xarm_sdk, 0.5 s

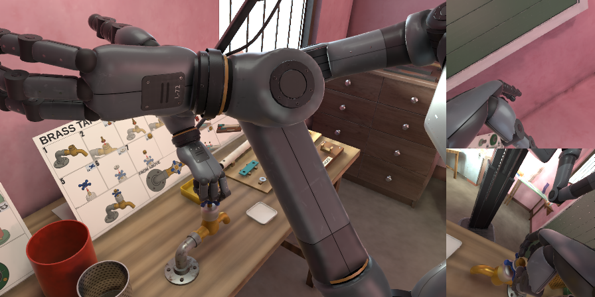R 549 -76 168, 1 1 -100, -74 67 0, 8, tips 17 29 107, 25 63 109, 6 44 75, -13 40 67. L 622 245 625, 93 -33 17, -33 -94 -2, 96, tips 17 13 122, 29 -106 123, 6 -107 125, -18 -107 121. Base. Camera 408 544 721, 14 -82 -55, -98 -17 0
right.set_servo_cartesian([548.9, -76.2, 168.0, 179.9, 0.8, -132.1])
right.set_gripper_position(74)
right.move_thumb(17.0, 28.6, 107.4)
right.move_index(25.4, 63.2, 108.8)
right.move_middle(5.6, 43.7, 74.8)
right.move_ring(-13.1, 40.1, 66.6)
left.set_servo_cartesian([621.7, 244.6, 624.6, -6.1, -80.1, 166.7])
left.set_gripper_position(850)
left.move_thumb(16.9, 12.6, 122.0)
left.move_index(29.1, -106.0, 123.5)
left.move_middle(5.6, -106.9, 124.6)
left.move_ring(-18.0, -107.0, 121.0)
base.move(0.0, 0.0, 0.0)

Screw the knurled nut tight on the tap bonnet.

right.set_servo_cartesian([546.0, -75.3, 168.1, 180.0, 0.3, -102.2])
right.set_gripper_position(53)
right.move_thumb(18.0, 30.0, 107.0)
right.move_index(24.4, 57.8, 108.8)
right.move_middle(5.6, 44.1, 74.7)
right.move_ring(-13.2, 40.1, 66.5)
left.set_servo_cartesian([621.4, 245.2, 624.6, -5.9, -80.0, 166.4])
